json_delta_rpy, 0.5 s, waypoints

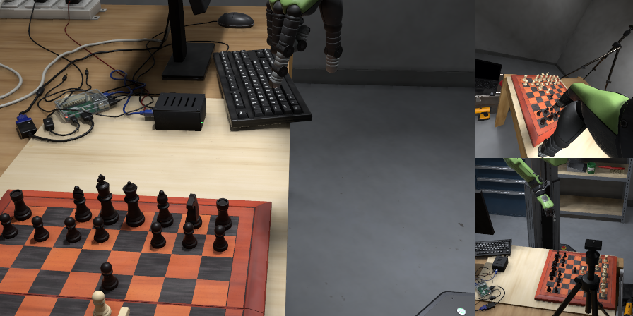R 424 -288 1016, 8 9 -99, 99 -9 7, 53, tips 15 0 125, 15 93 127, 6 43 74, -10 41 65. Camera 865 125 1291, -52 -64 -56, -77 63 -2

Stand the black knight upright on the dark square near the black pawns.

{"arm": {"position": {"x": 0.8, "y": -21.6, "z": -1.3}, "rotation": {"roll": 4.1, "pitch": -5.0, "yaw": -5.3}, "grip": 0.53, "thumb": {"thumb_x": 0.1, "thumb_y": 5.0, "thumb_z": 0.0}, "index": {"index_x": 0.0, "index_y": 2.2, "index_z": 0.0}, "middle": {"middle_x": 0.0, "middle_y": 0.0, "middle_z": 0.3}, "ring": {"ring_x": 0.0, "ring_y": 0.1, "ring_z": 0.3}}}
